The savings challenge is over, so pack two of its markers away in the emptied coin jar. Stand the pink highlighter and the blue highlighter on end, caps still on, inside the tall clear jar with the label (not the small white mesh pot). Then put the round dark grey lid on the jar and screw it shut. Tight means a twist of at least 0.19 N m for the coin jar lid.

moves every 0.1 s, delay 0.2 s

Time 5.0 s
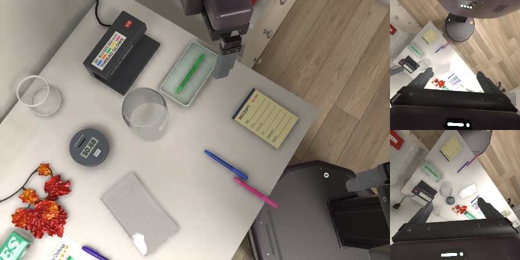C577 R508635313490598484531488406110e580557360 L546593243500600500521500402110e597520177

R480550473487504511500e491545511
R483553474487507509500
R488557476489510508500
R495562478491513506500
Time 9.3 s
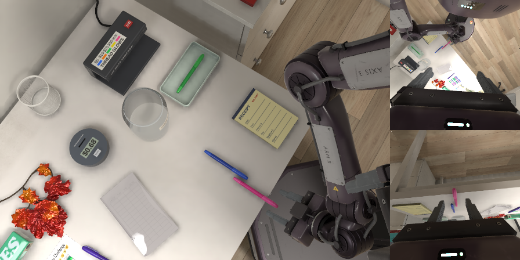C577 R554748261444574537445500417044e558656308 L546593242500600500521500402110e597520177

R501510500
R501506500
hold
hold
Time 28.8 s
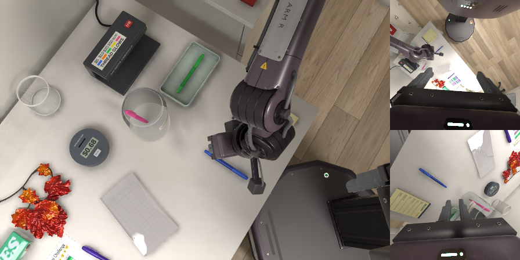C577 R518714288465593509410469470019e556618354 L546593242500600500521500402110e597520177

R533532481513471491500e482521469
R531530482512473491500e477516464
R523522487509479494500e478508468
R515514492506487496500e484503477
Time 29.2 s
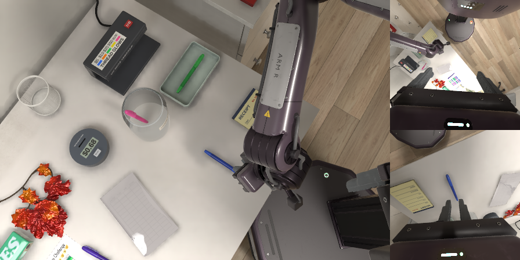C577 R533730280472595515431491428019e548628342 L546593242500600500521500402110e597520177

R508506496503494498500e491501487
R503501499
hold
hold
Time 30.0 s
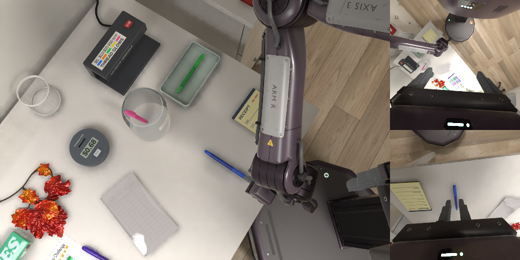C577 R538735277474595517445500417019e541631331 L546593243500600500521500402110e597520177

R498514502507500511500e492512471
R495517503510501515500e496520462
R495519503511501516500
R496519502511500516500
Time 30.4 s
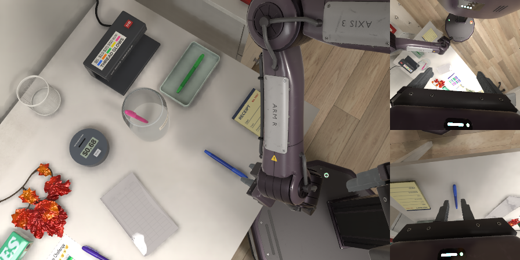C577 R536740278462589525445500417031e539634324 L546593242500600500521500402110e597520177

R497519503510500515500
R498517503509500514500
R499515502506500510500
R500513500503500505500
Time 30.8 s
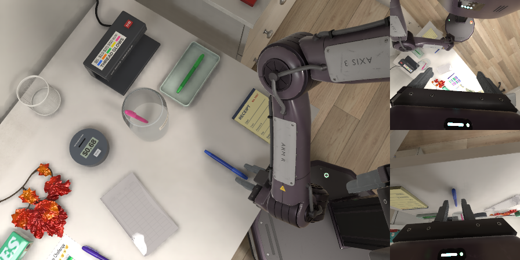C577 R534749280443573538444500417031e545646310 L546593242500600500521500402110e597520177

R500509500
R501506500
hold
R502501499
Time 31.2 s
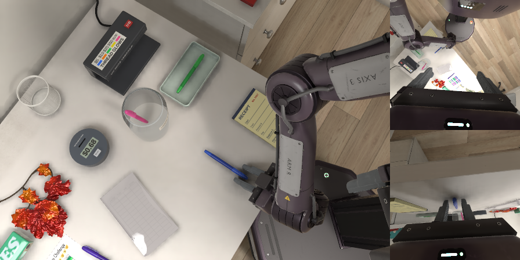C577 R533755280438567542444500417031e548651302 L546593242500600500521500402110e597520177

hold
hold
R502501499499500499469
hold
hold
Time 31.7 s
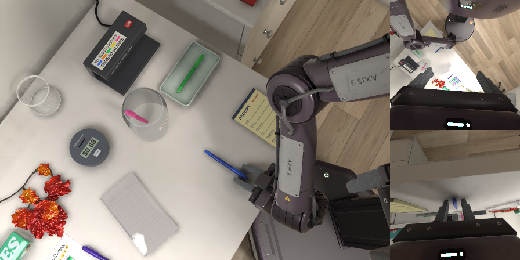C577 R533755280438566542444500417031e549651302 L546593242500600500521500402110e597520177

hold
hold
hold
R500500499
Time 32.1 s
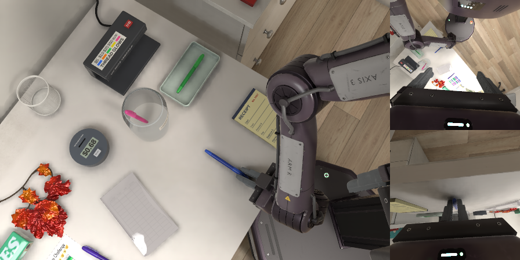C577 R534755280438567542444500417011e549651302 L546593242500600500521500402110e597520177

R500495499
R500487500498501501500
R499474502495507503500
R497464503489513506500
R493458505482521510500
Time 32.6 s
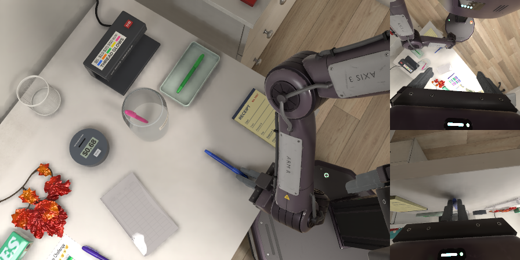C577 R533752280438567541444499417011e548650304 L546593242500600500521500402110e597520177

R491458506479525512500
R493472505486517508500
hold
R500498499
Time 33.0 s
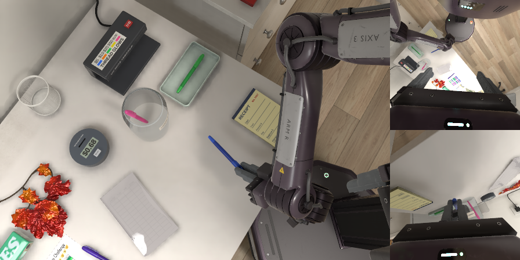C577 R531735282442570541424473440011e554648324 L546593242500600500521500402110e597520177

hold
hold
hold
hold
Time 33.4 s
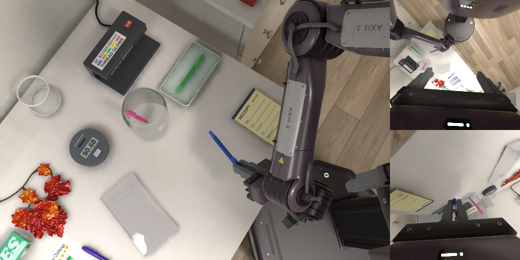C577 R530733282442571541422469445011e555648326 L546593242500600500521500402110e597520177

hold
hold
hold
R497480502489514506500
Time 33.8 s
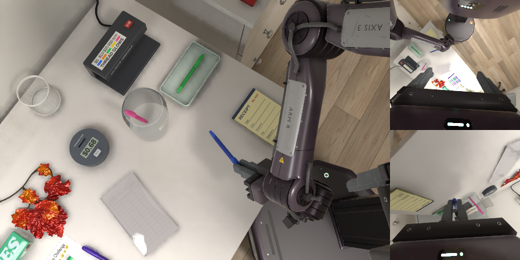C577 R530733282442571541422469445011e555648326 L546593243500600500521500402110e597520177

R492460504478528512500e524491537
R490453507475532514500e530490537
R490453508476533514500e532493530
R488454508476534514500e534495523
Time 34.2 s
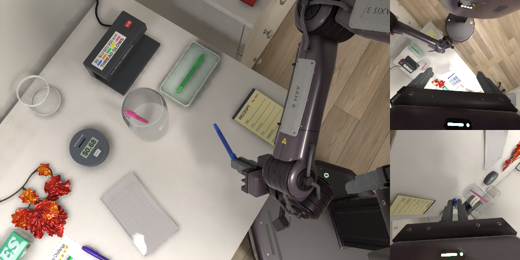C577 R527722283446574541416451477011e561646335 L546593242500600500521500402110e597520177

R485457508477533514500e532498516
R480465511479533513500e528500510
R475473515480533512500e524504503
R470479517481532512500e521508496
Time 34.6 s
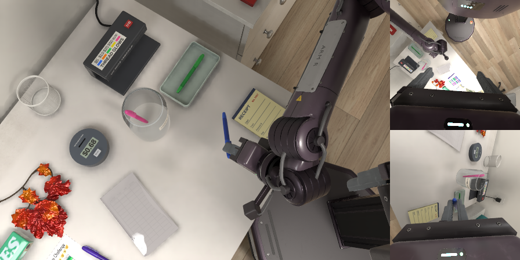C577 R521703287452578539432438538011e576644345 L546593242500600500521500402110e597520177

R468481518482531513500e517512489
R467482519483532512500e512516483
R468483519483532511500e506518479
R468483519484533512500e499517477
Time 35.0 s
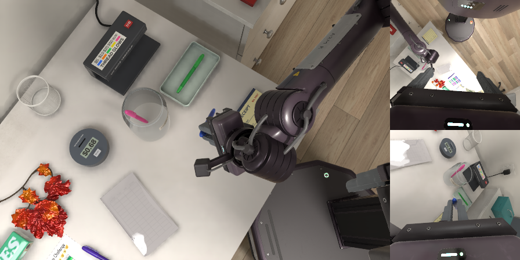C577 R507693295457582539473447581011e587648344 L546593242500600500521500402110e597520177

R467482518484533512500e490515476
R467482518485533511500e483512476
R468483518485533511500e478508479
R469483517486532511500
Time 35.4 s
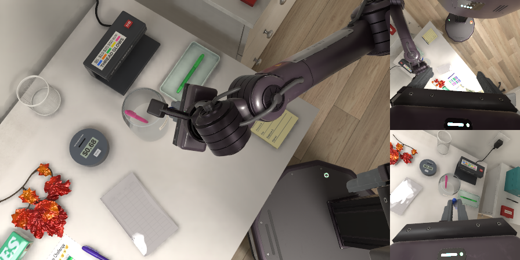C577 R492686304463585537526471592011e588656333 L546593242500600500521500402110e597520177

R472484516488530510500
R479487512491523507500
R487492507494515504500
R495495503498507502500
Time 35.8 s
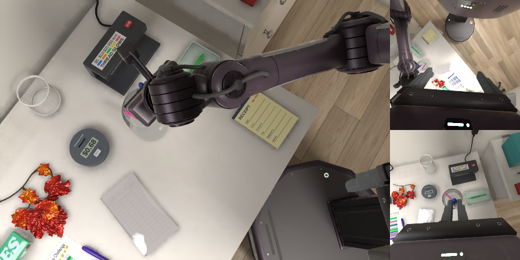C577 R478679312468587536569495572011e578658325 L546593242500600500521500402110e597520177

R500497500500502501500
hold
hold
hold
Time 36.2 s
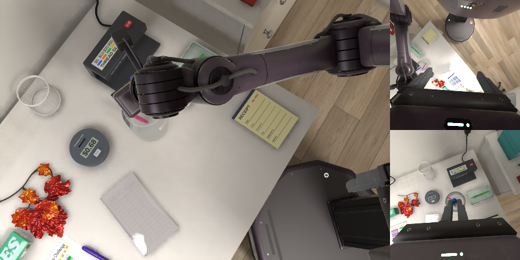C577 R475678314469588536576500565011e573658324 L546593242500600500521500402110e597520177

R497503503
R494508507
R491516510
R490524511
R493534507
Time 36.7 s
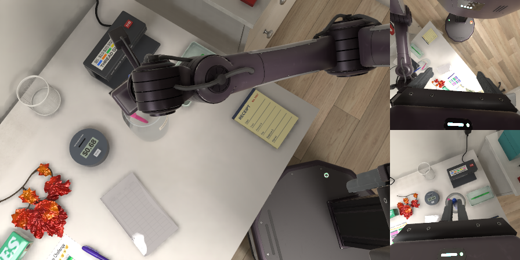C577 R474680315469588536576500565011e573658323 L546593242500600500521500402110e597520177

R498542502
R501546500
R502546500
R502545499
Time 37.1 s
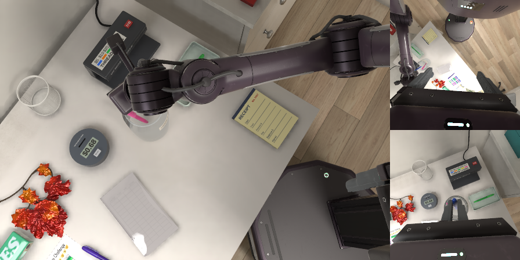C577 R470695319469588536576500565011e574658323 L546593242500600500521500402110e597520177

R501543499
R501536499
R502529499e497502493
R502522499
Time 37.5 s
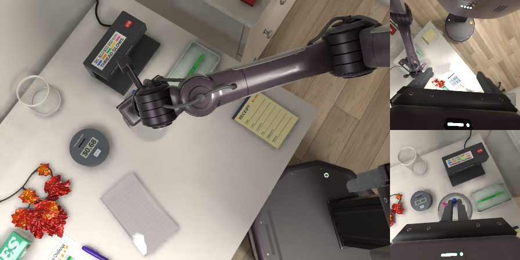C577 R470718319469588537576500565011e574658323 L546593242500600500521500402110e597520177

R502517498
R501510499
R501505500
hold
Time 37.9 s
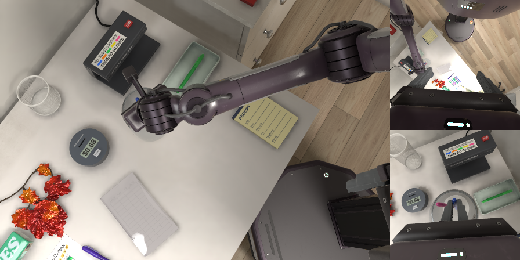C577 R470727319469588536576500565011e573659321 L546593242500600500521500402110e597520177

hold
hold
R501503499500500500515
R502503499500500500508
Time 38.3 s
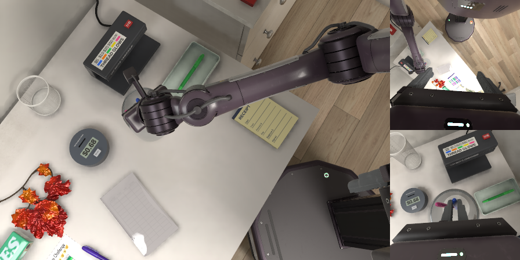C577 R470728319469588536576500565011e573659321 L547593242500600500521500402110e597520177

hold
hold
R500497499
R502493498
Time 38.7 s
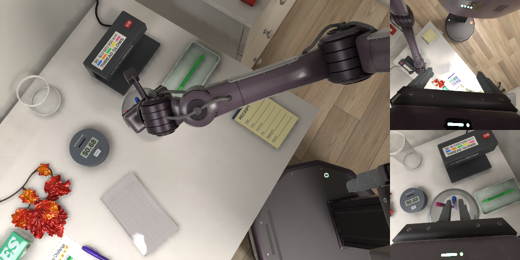C577 R470729319469588536576500565020e573659321 L546594242500600500521500402110e597520177

R504489497
R505480496
R506472495
R505465495
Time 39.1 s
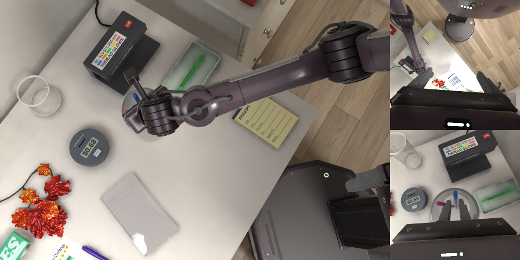C577 R471727318469588536576500565019e574659321 L546593242500600500521500402110e597520177

R503461496
R503468498
R502479499
R501489499
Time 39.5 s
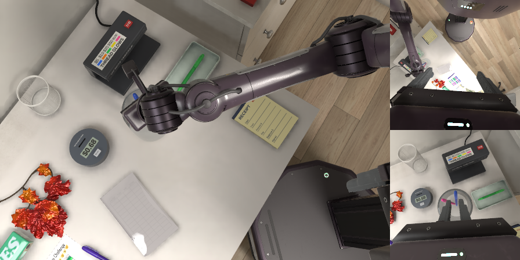C577 R472712316468588536576501565019e576659324 L546593242500600500521500402110e597520177

hold
hold
hold
R500499496
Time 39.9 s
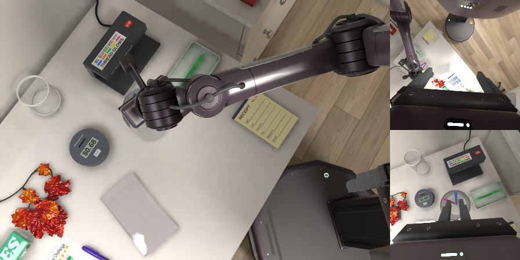C577 R473707316469588536576500565019e576658324 L546593242500600500521500402110e597520177

R495499489500499501500
R489499481500497501500
R483498472500496502500
R479497464500496503500e473493493
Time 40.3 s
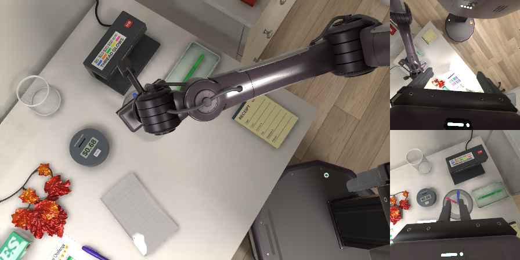C577 R471707313468588536575501566019e575658324 L546593243500600500521500402110e597520177

R477496460500496503500e468489493
R476494461500496503500e466487491
R476493463501496504500e464484490
R477491468503496504500e464481490
